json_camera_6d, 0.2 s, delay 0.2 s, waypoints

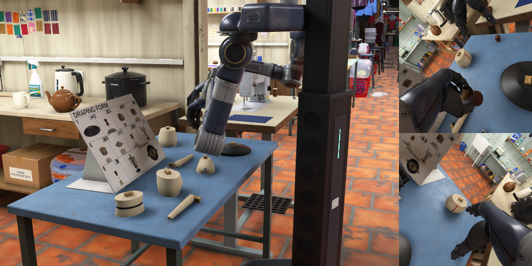R 14 -118 1929, 1 97 24, -100 0 7, 96, tips 15 -12 123, 21 106 124, 4 106 125, -13 107 122, -28 104 102. L 10 -28 1725, 1 97 24, 62 18 -76, 37, tips 15 -20 124, 21 -71 126, 4 -72 126, -12 -65 122, -27 -67 109. Base. Camera 520, -1 -97 -24
{"right": {"position": [0.014, -0.118, 1.929], "rotation": [-0.073, 0.237, -0.969, -0.997, -0.004, 0.074], "gripper": 0.096, "thumb": [0.015, -0.012, 0.123], "index": [0.021, 0.106, 0.124], "middle": [0.004, 0.106, 0.125], "ring": [-0.013, 0.107, 0.122], "little": [-0.028, 0.104, 0.102]}, "left": {"position": [0.010, -0.028, 1.725], "rotation": [0.783, -0.153, 0.603, 0.622, 0.182, -0.761], "gripper": 0.037, "thumb": [0.015, -0.020, 0.124], "index": [0.021, -0.071, 0.126], "middle": [0.004, -0.072, 0.126], "ring": [-0.012, -0.065, 0.122], "little": [-0.027, -0.067, 0.109]}, "base": [0.000, 0.000, 0.000]}

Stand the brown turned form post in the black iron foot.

{"right": {"position": [0.014, -0.118, 1.929], "rotation": [-0.073, 0.237, -0.969, -0.997, -0.004, 0.074], "gripper": 0.096, "thumb": [0.015, -0.012, 0.123], "index": [0.021, 0.106, 0.124], "middle": [0.004, 0.106, 0.125], "ring": [-0.013, 0.107, 0.122], "little": [-0.028, 0.104, 0.102]}, "left": {"position": [0.056, -0.035, 1.756], "rotation": [0.764, -0.164, 0.624, 0.645, 0.172, -0.745], "gripper": 0.023, "thumb": [0.016, -0.038, 0.120], "index": [0.021, -0.061, 0.123], "middle": [0.005, -0.065, 0.124], "ring": [-0.012, -0.065, 0.122], "little": [-0.027, -0.067, 0.109]}, "base": [0.000, 0.000, 0.000]}
